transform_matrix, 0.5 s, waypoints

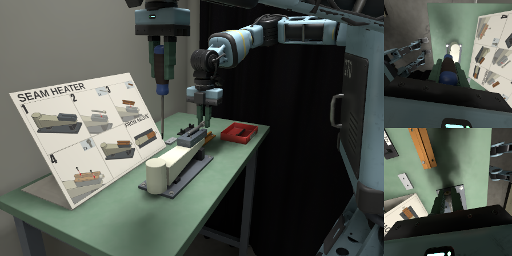R 473 -128 960, -1 0 -100, -99 11 1, 16. L 464 185 1168, 1 0 -100, 95 -32 1, 29. Base. Camera 206 681 1239, 34 -88 -33, -93 -36 1
right matrix: -0.114 -0.993 -0.007 0.473 -0.993 0.114 0.000 -0.128 0.001 0.007 -1.000 0.960; gripper: 0.016
left matrix: 0.325 0.946 0.013 0.464 0.946 -0.325 0.002 0.185 0.006 0.011 -1.000 1.168; gripper: 0.029
base: 0.000 0.000 0.000

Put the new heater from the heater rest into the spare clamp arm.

right matrix: -0.114 -0.993 -0.007 0.473 -0.993 0.114 0.000 -0.126 0.001 0.007 -1.000 0.946; gripper: 0.000
left gripper: 0.000
